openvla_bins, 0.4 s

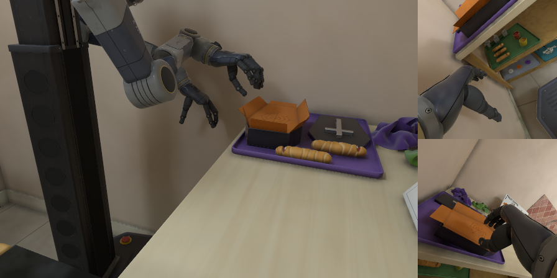R 121 -147 840, 45 89 8, 74 -32 -59, 38, tips 15 21 124, 21 73 125, 4 73 125, -12 74 121, -27 75 110. L -41 -58 1044, -2 93 38, -96 -12 24, 96, tips 15 12 123, 21 -106 124, 4 -106 125, -13 -107 122, -28 -104 102. Base. Camera 1102, 2 -93 -38

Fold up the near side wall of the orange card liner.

120 129 147 121 130 118 100 128 128 128 128 128 128 128 128 128 128 128 128 128 128 128 128 128 128 128 128 128 255 128 128 128 128 128 128 128 128 128 128 128 128 128 128 128 128 128 128
